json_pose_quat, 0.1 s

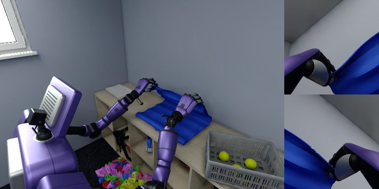R 1196 -203 1093, 96 0 -29, 29 -1 96, 4, tips 27 61 219, 38 92 220, 7 91 220, -22 88 213, -48 92 191. L 1196 287 1091, 96 0 -29, -29 -1 -96, 4, tips 26 -62 219, 38 -91 220, 7 -93 221, -22 -88 213, -48 -91 192. Camera 105 -878 1757, 55 71 -43, 77 -63 -4
{"right": {"position": [1.196, -0.203, 1.093], "rotation": [0.421, 0.571, 0.562, 0.425], "gripper": 0.004, "thumb": [0.027, 0.061, 0.219], "index": [0.038, 0.092, 0.220], "middle": [0.007, 0.091, 0.220], "ring": [-0.022, 0.088, 0.213], "little": [-0.048, 0.092, 0.191]}, "left": {"position": [1.196, 0.287, 1.091], "rotation": [0.420, -0.571, 0.566, -0.421], "gripper": 0.004, "thumb": [0.026, -0.062, 0.219], "index": [0.038, -0.091, 0.220], "middle": [0.007, -0.093, 0.221], "ring": [-0.022, -0.088, 0.213], "little": [-0.048, -0.091, 0.192]}}

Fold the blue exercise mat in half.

{"right": {"position": [1.163, -0.202, 1.053], "rotation": [0.414, 0.576, 0.570, 0.414], "gripper": 0.000, "thumb": [0.029, 0.097, 0.207], "index": [0.036, 0.075, 0.214], "middle": [0.008, 0.082, 0.216]}, "left": {"position": [1.163, 0.287, 1.051], "rotation": [0.413, -0.577, 0.574, -0.409], "gripper": 0.000, "thumb": [0.029, -0.097, 0.207], "index": [0.035, -0.073, 0.214], "middle": [0.008, -0.082, 0.216]}}
